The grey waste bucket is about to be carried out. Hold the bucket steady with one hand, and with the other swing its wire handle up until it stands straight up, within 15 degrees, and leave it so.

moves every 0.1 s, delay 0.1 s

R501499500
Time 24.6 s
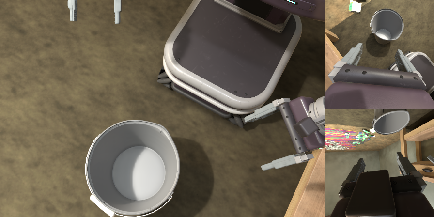C573 R462660353495556417600506498094e451559403 L552656278440578482476504597094e591544306

R501501500 L500501500
R500505500e500506500 L501505500e500506500
R500511500e501512500 L501511500e501512501
R501516500e501517500 L500517501e500517501
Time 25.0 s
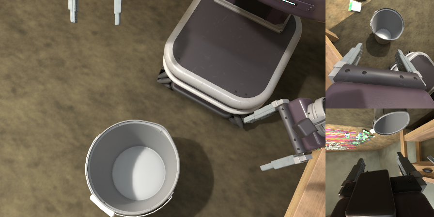C573 R462663353495556417600506498094e451562403 L552659278440578482476504597094e591547306

R501521501e499522501 L500521501e500521499
R500526501e497527501 L501526500e500526497
R500525500e498526500 L501525500e500525498
R500520500e500521499 L500520500e500521500
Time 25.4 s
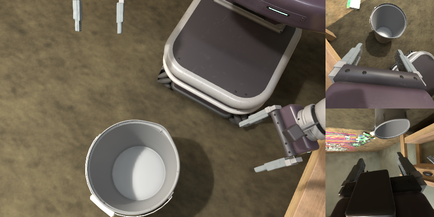C573 R462674353495556417600505498094e450573403 L552670278440578482476504597094e591558305

R500519500e501519500 L500519500e500520501
R501520500e501521500 L501520500e500521501
R501520500e500520500 L501520500e500521500
R501519500e500520500 L500520501e500520500
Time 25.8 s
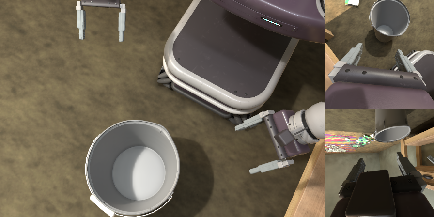C573 R462683353495556417600506498094e450582403 L552678278440578482476504597094e591567305

R500520500e500521500 L500520501e500521500
R500519500e500520500 L501519500e500520500
R501518501e500519500 L501518500e500519500
R501518501e500519501 L500518500e500519500
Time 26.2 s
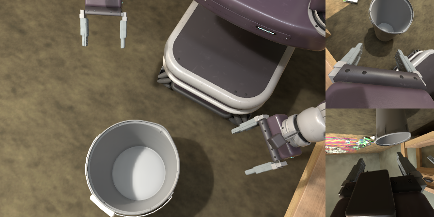C573 R462692353495556417600506498094e450591403 L552687278440578482476504597094e591576305

R500518500e500519500 L500518500e500519500
R500517500e500517499 L500517500e500518500
R501517500e500518500 L501518500e500518500
R501516500e501517500 L501517500e500518501
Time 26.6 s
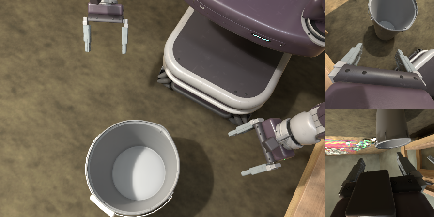C573 R462700353495556417600506498094e450600403 L552696278440578482476504597094e591584305

R500512500e502512500 L500512500e501514503
R500507500e502507500 L500507500e500508503
hold
hold
